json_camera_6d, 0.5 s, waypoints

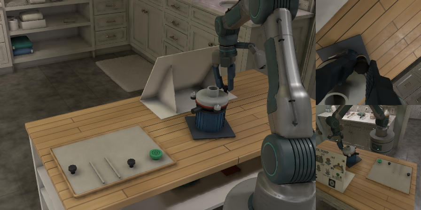R 281 -70 1471, 11 90 42, 87 12 -47, 25. Camera 805, 2 -88 -48
{"arm": {"position": [0.281, -0.070, 1.471], "rotation": [0.474, -0.416, 0.776, 0.874, 0.117, -0.471], "gripper": 0.025}}

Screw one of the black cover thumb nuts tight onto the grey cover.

{"arm": {"position": [0.269, -0.068, 1.465], "rotation": [0.992, 0.076, -0.098, -0.118, 0.345, -0.931], "gripper": 0.011}}
